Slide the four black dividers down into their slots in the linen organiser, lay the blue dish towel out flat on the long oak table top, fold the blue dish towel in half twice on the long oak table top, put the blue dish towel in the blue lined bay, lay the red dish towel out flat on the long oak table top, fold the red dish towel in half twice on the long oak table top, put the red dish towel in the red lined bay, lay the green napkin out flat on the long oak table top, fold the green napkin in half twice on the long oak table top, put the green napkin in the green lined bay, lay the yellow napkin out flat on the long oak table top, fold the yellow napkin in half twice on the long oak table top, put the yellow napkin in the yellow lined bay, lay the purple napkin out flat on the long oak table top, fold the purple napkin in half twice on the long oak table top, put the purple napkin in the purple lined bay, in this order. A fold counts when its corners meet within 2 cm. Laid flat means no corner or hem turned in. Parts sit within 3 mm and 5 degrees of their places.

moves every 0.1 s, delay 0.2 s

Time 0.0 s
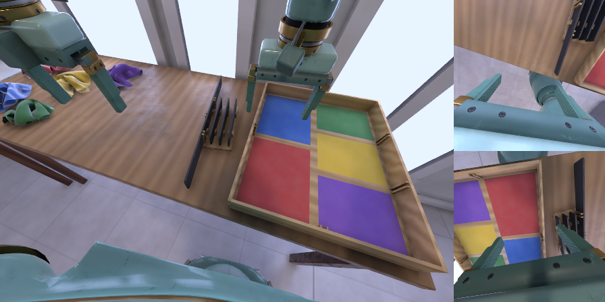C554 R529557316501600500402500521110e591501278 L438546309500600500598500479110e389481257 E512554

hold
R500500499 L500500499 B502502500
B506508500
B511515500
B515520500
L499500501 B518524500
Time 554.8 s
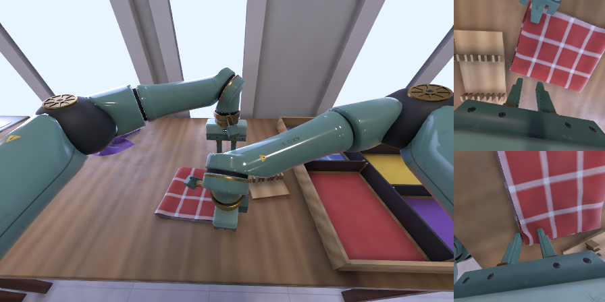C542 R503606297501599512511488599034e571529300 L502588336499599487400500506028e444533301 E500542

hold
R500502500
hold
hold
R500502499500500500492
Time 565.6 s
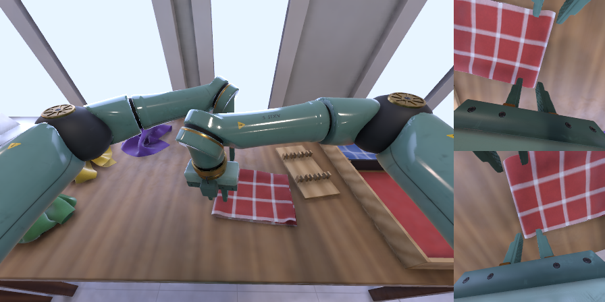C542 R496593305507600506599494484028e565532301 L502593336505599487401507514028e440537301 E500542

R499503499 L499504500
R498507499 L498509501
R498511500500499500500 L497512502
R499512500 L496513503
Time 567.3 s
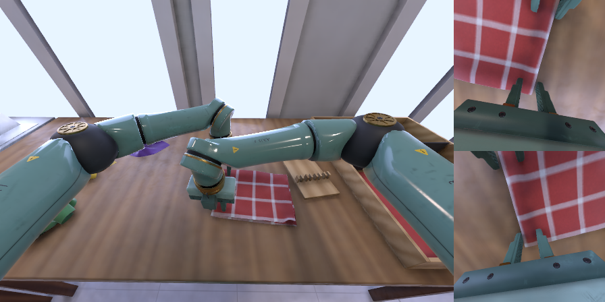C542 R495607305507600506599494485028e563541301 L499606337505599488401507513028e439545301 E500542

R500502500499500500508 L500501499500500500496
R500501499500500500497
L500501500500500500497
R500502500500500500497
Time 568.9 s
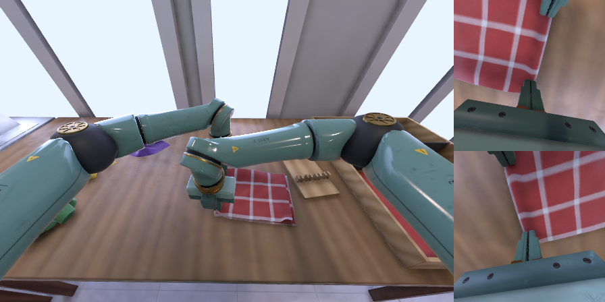C542 R495607305507600506599494485002e563541301 L500606337506599487401507513001e439545301 E500542

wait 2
R501499499 L500499500
R501495499 L500495500
R501490499 L501490500
R501486499 L501485499
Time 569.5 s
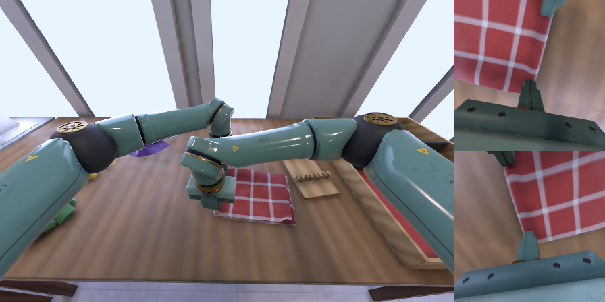C542 R495606305507600506599494485000e563540301 L499606337506599487401507513000e439545301 E500542

R501487498 L501486499
R500491498 L500491499
hold
L500498499
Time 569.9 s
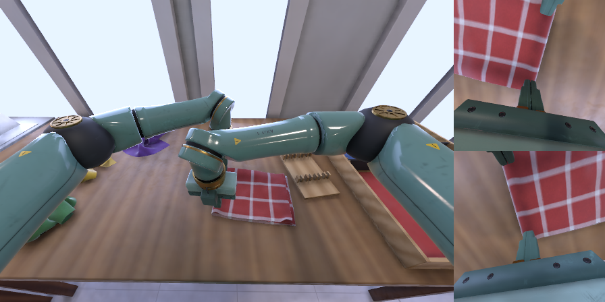C542 R496601304507600506599494485000e563537301 L500600337506599487401507513000e439542301 E500542

hold
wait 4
R499500500 L499500499
hold
hold
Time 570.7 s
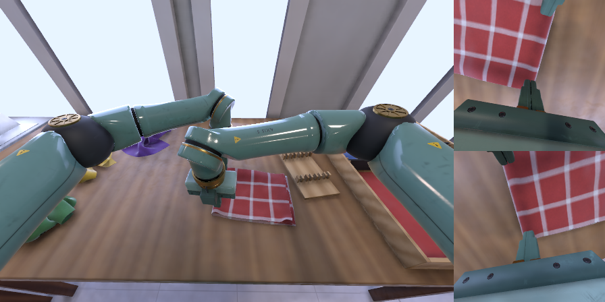C542 R496601304507600506599494485000e563537301 L500600337506599487401507513000e438541301 E500542

hold
R499501500 L500502500501500501500
R499503500500500501500 L500504500501500502500
R500506499500499503500 L500507500500501503500
R501508499501499504500 L502509500500501503500
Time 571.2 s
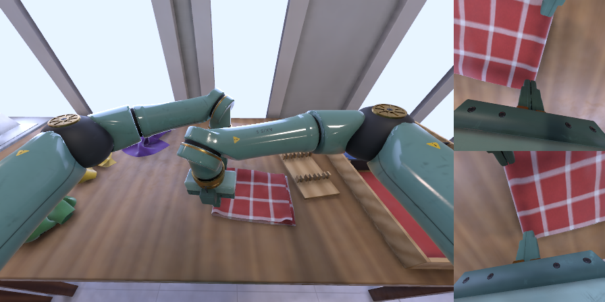C542 R495601305507600506599494485000e563537301 L499600337505599487401507513000e438541301 E500542

R504510499501500503500 L505510499501500503500
R506509498500500503500 L506508499501500503500
R505501499 L505501499
R503494500500500501500 L503494499500500501500
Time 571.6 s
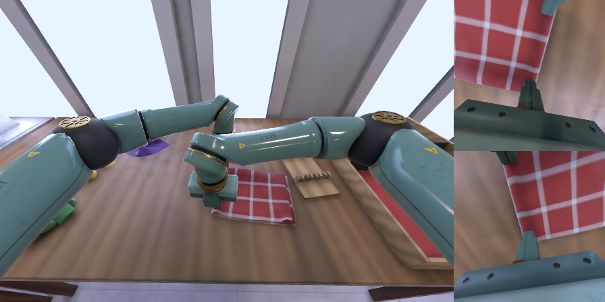C542 R496605304503600506599498486000e566540301 L500604337501599488401502514000e442543301 E500542

R501489500 L502488499
R501487500 L501486499
R501486500 L500485498
R500485499 L500485499
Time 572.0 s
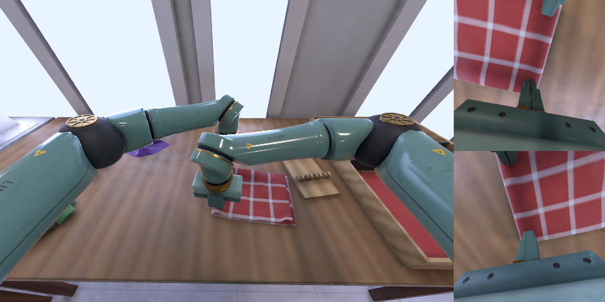C542 R497603304500600506599500486000e569540301 L502603337499599488401500514000e444541301 E500542

R499485498 L500485500
R500487499 L500487499
R500491499 L500490499
R500494499 L500494500
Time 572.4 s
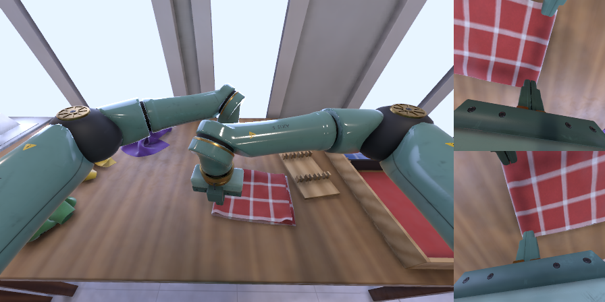C542 R497597304500600506599500486000e569536301 L502596337499599488401500514000e444537301 E500542

L500497500
hold
hold
R502499502501498500500 L498499499501503500500
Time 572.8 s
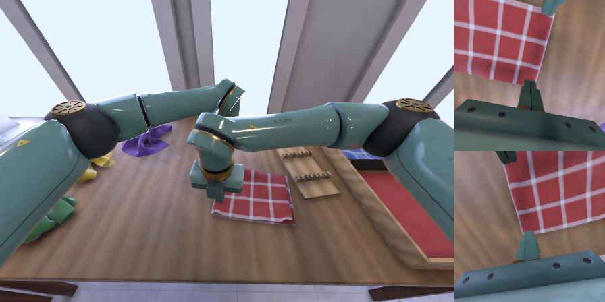C542 R497594304501600506599500486000e569534300 L502594337499599488401500514000e444536301 E500542

R504499505501494501500 L496499500501506500500
R507500509500489501500 L493499502501510499500
R510500512500485500500 L491499503502514499500
R511500514501483500500 L489499503503516499500
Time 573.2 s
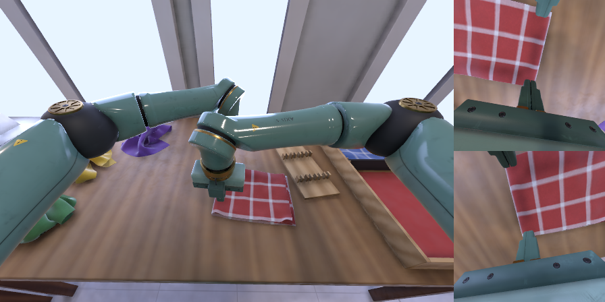C542 R498594305500600507600501490000e570534300 L501593337498599489402500518000e443535301 E500542

R511500515501482500500 L489498503503517499500
R512500515501482500500 L489498503502518498500
R512500515501483501500 L490499503502518498500
R514501518499484502500 L490499502504519497500
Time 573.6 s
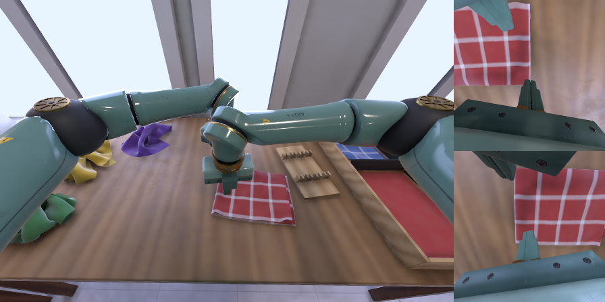C542 R503594311498600507599501515000e575533300 L497593338498600493408501540000e439534301 E500542

R514503518496485502500 L490498502506521496500
R511503514496484502500 L490497505505520496500
R511503514497483502500 L491497505504518496500
R513503515498483501500 L492497505503518496500
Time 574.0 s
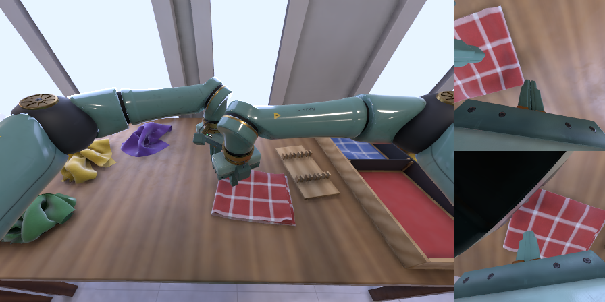C542 R507594318496599510591499542000e580531298 L492594340497600496422500563000e435533300 E500542

R512503515498483501500 L492497505502518496500
R511501514499482501500 L492500504501518497500
R511501514500482500500 L493502504501518497500
R511501515501482500500 L494502505501518497500
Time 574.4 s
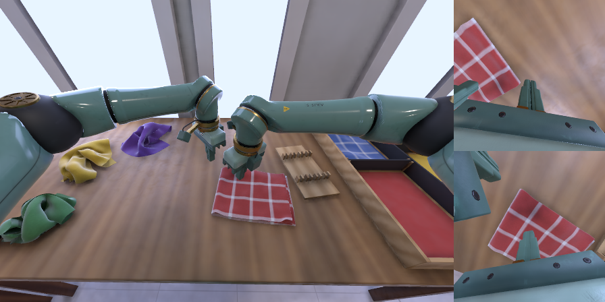C542 R513595325492599507576501565000e584532297 L488593342501600500442500582000e429532300 E500542

R511500515501482501500 L494502506501517497500
R511500515501482501500 L494502505501517497500
R511501514500482500500 L494503505501517497500
R511500514500482500500 L494503505501517497500
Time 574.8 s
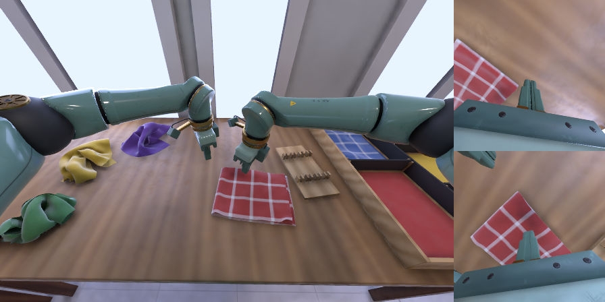C542 R518596332490599505555501583000e587532296 L485594345505600500466501594000e426533299 E500542

R512500514501482500500 L495503505501517497500
R512499514501483500500 L495502504501517498500
R511499513501484500500 L495502503500516498500
R508499509501488501500 L496501502500512498500
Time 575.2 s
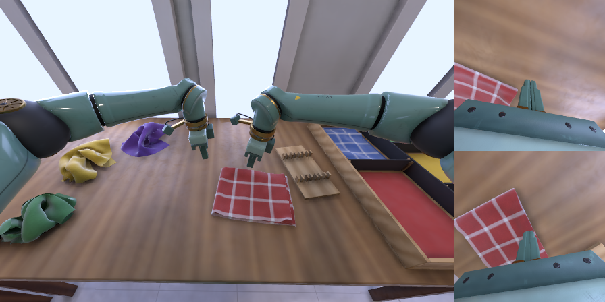C542 R523597338489599502530501595000e588532296 L483595347510600500492501600000e424534299 E500542

R505500506501492500500 L497501502501507499500
hold
R501499500500499500500
L500499499500500500500
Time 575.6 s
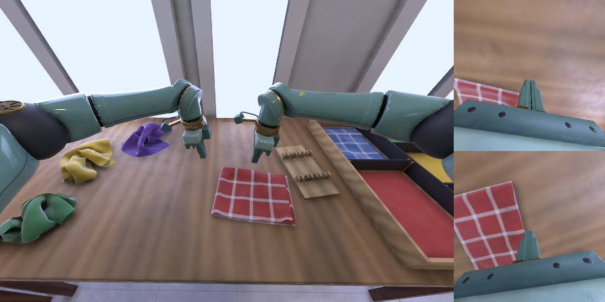C542 R526597343488599501512500599000e588532296 L481596348512599499511500599000e423534299 E500542

hold
B499500500
B493497500
B480491500
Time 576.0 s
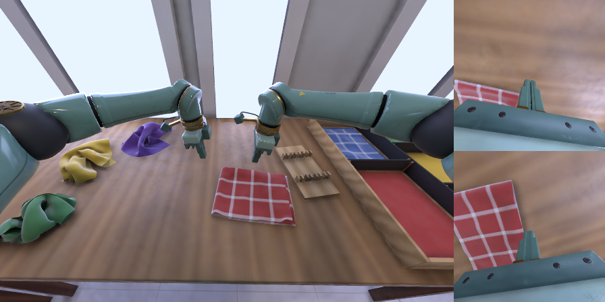C542 R526597343488599501511501599000e588532296 L481596348512599499512500599000e423535299 E500542

B467485501
B457479502
B451472506
R500501500 B449470506
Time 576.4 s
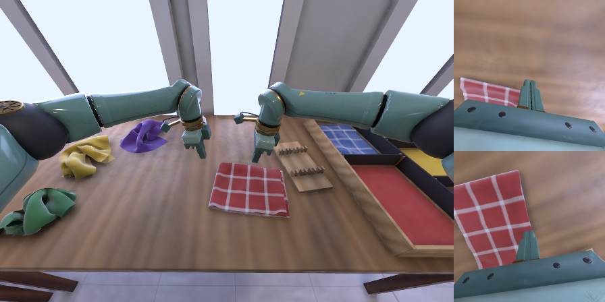C542 R526597343488599500511501599000e588531295 L481597348512599498512500599000e423534297 E500542

B451477499
B456482498
L498499500 B466488498
B480493498
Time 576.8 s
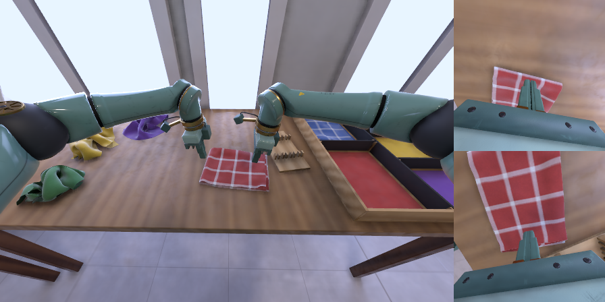C542 R526597343488599501511501599000e587532296 L481596348512599499511500599000e422535299 E500542

hold
hold
hold
hold
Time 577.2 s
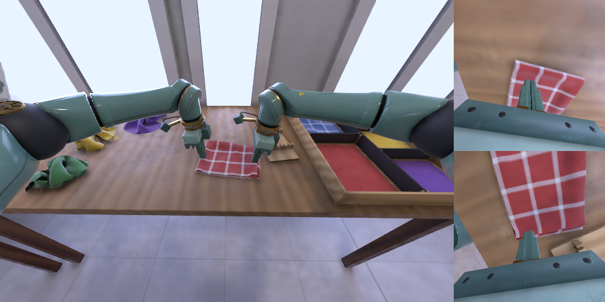C542 R526597343488599501511500599000e588532297 L481596349512599499511500599000e423535299 E500542

hold
hold
R499502500 L500502500
R499505499 L500505500
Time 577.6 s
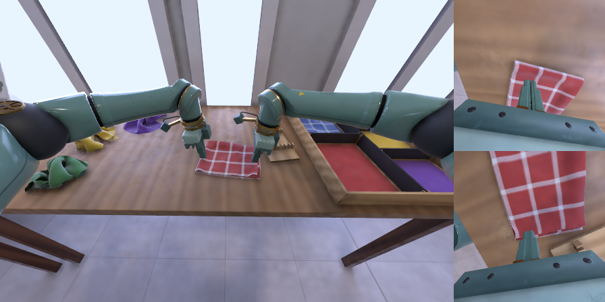C542 R526597343488599501511500599000e588532296 L481596348512599499511500599000e423534299 E500542

R499510500 L500511500
R498514501 L499516501
R498516501 L499517501
R499516500 L499515500
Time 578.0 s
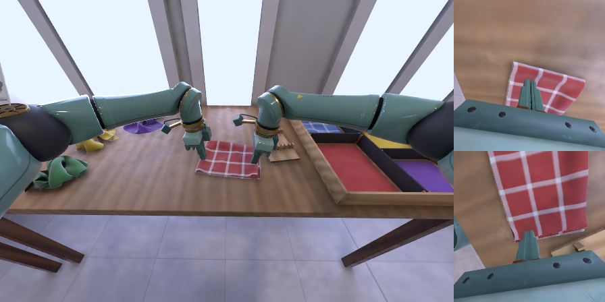C542 R526599343488599501511501599000e587533297 L481599349512599499511500599000e423536299 E500542

R500512500 L499511500
R500507499 L499507500
L500503499
hold
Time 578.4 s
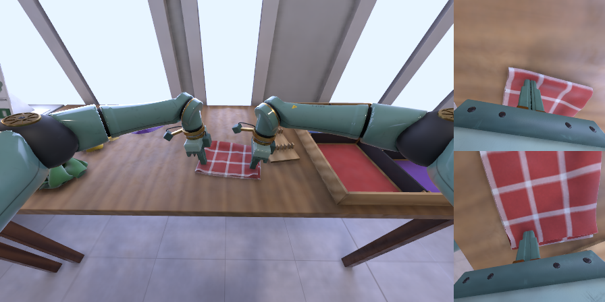C542 R525606344488599501511501599000e586537297 L480606349512599499511500599000e424540299 E500542

hold
L500502498500499500500
R500501499500498500500 L500502496500498500500
R499501499500496500500 L499502493500497500500
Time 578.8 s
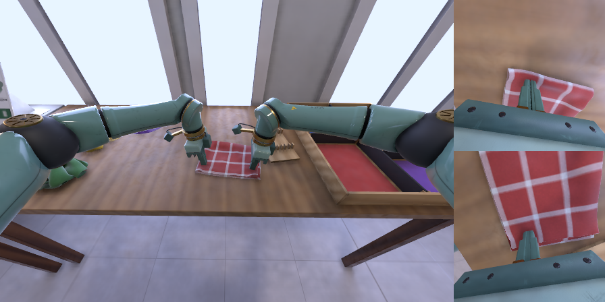C542 R525606344488599501511500599000e586537297 L480606349512599499511500599000e424540299 E500542

R499501498500495500500 L499502490499495500500
R500502498500495500500 L499502489499494499500
R500502498500495500500 L500502489500495500500
R500501498499496500500 L500502491500496500500
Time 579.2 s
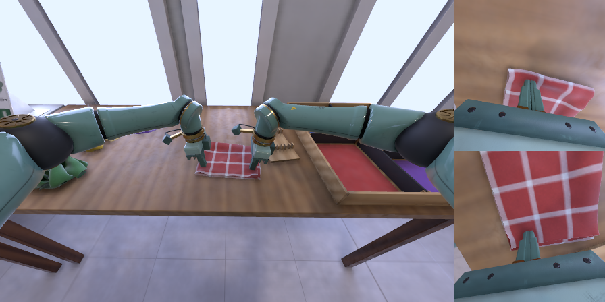C542 R525606344488599501505500600000e586537297 L480606346512599500505500600000e421540299 E500542

R500501498499497500500 L500502494
L500502496499499500500
hold
hold
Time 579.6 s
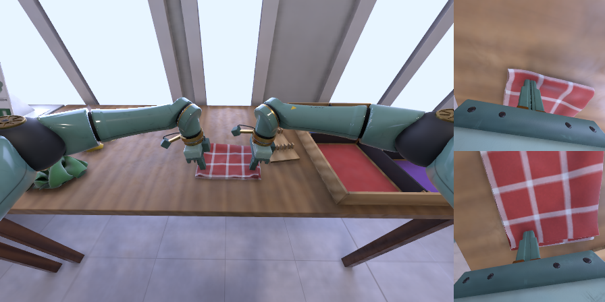C542 R525606343488599500500500600000e586537297 L480606344512599501501499600000e419540298 E500542

hold
B496500500
B484500500
B469500500
B457500500
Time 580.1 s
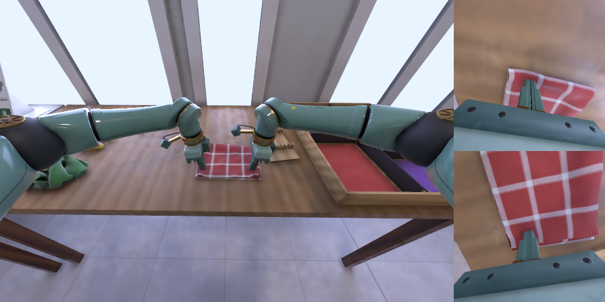C542 R525606343488599500500501600000e586537297 L480606344512599500500500600000e419540297 E500542

B449500500
B448500500
B453500500
B462500500
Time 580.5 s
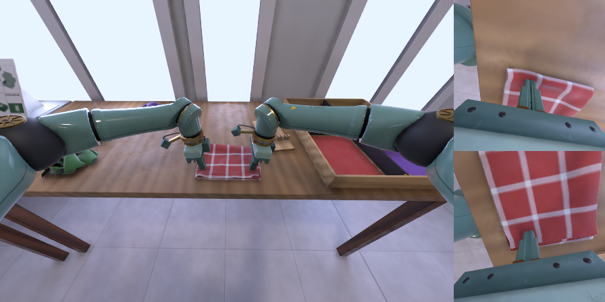C542 R525606343488599500500501600000e586537297 L480606344512599500500500600000e419540298 E500542

B476500500
R500502501
hold
hold
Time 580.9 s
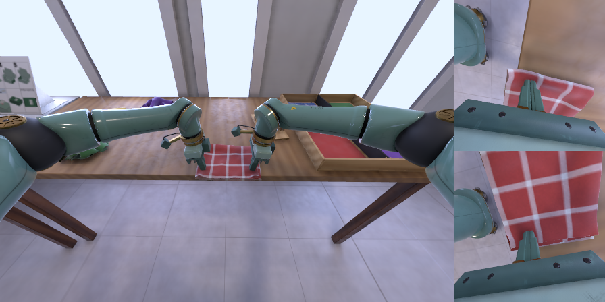C542 R525606343488599500500500600000e586537298 L480606344512599501500499600000e419540299 E500542

hold
R500500500 L500500500
hold
hold
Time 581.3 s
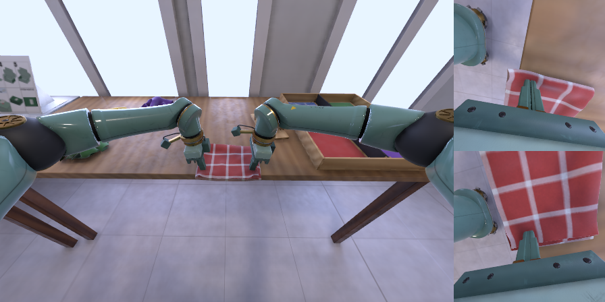C542 R525606343488599499500501600000e586537298 L480606343512599500500500600000e419540298 E500542

R500500497 L500500497
R500500495 L500500495
R500499494501500500500 L500498494
R500496494 L500496494501500500500
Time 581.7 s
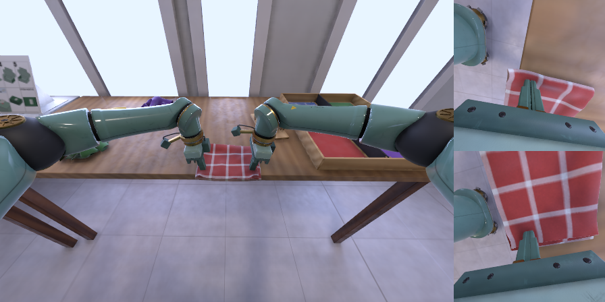C542 R525606343488599499500501600000e586537297 L480606343512599500500500600000e418540298 E500542

R500491496502500500500 L500492496502500500500
R500488498502500500500 L500489498502500500500
R500490499502501500500 L500490499
R499494499 L500493500501500500500
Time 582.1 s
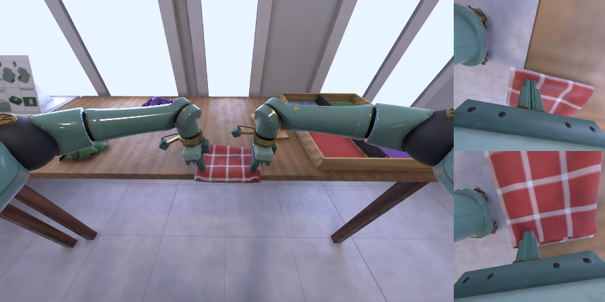C542 R525605340488599501500499600000e588536296 L480604341512599502500498600000e416539297 E500542

R500497500 L500496500
R500498500
hold
hold
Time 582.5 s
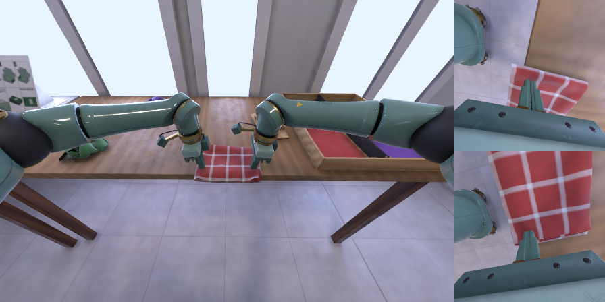C542 R525602340488599503501497600000e589534296 L480601341512599503500497600000e416537297 E500542

R500498498503500500540 L500498498503499500540
R501497496506500499540 L499496496506499501540
R503494494510501498540 L499493493510499502536
R504492492514501497520 L499492491514499503500
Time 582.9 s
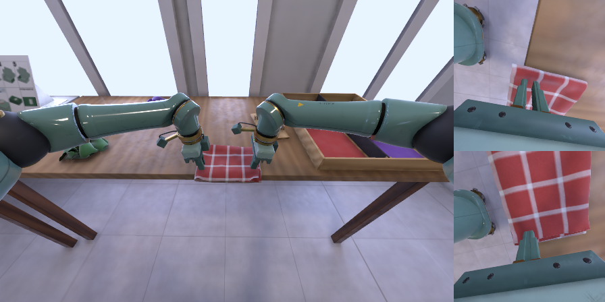C542 R525601340488599506501494600012e590534296 L480601340512599506499494600027e415537296 E500542

R503490490516501497500 L498490490516499503500
R503490489517502497500 L498490489517499503500
R503492489517502497500 L498493489517498503500
R503496489517501497500 L498497489517498502500
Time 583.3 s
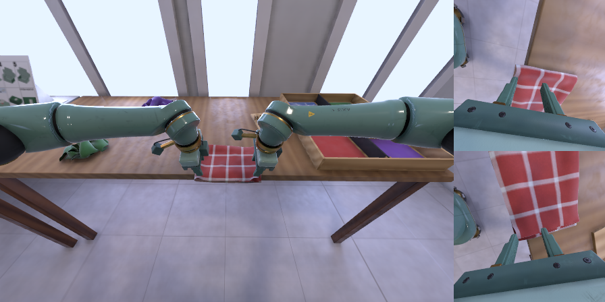C542 R527598337493596527502473596048e595530293 L479597337508596527499473596048e410533294 E500542

R501502491517501499500 L498502489517499501500
R500507491517501500500 L499506490517499501500
R500508491517501500500 L500508491517499500500
R498508491516501500500e487495505 L502508491516500500500e514485504
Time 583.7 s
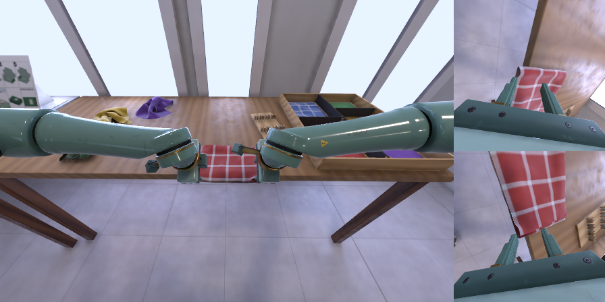C542 R528597333496586551503449586048e598527292 L479597332505586551497449586048e407531293 E500542

R495506492512500500500e474474506 L503506492512500500500e528462506
R499503494508500500500e467460504 L500502494508500500500e532455503
R503501498e478471500 L497501497503499500500e521471500
hold
